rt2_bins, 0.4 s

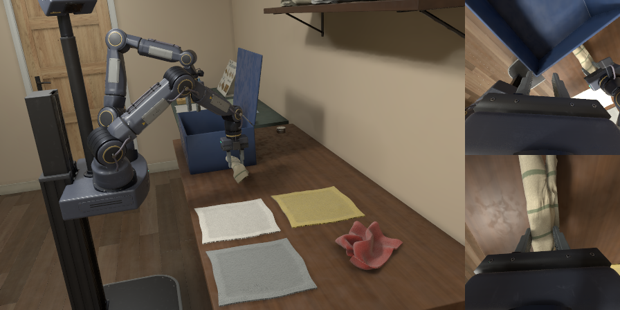R 551 -3 83, 0 0 -100, 100 1 0, 42. L 416 191 302, 0 0 -100, 71 -70 0, 40. Base. Camera 247 -1635 711, 17 93 -33, 98 -20 -8

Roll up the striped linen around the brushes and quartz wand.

0 128 128 128 128 128 128 171 128 128 128 128 128 128 163 128 128 128
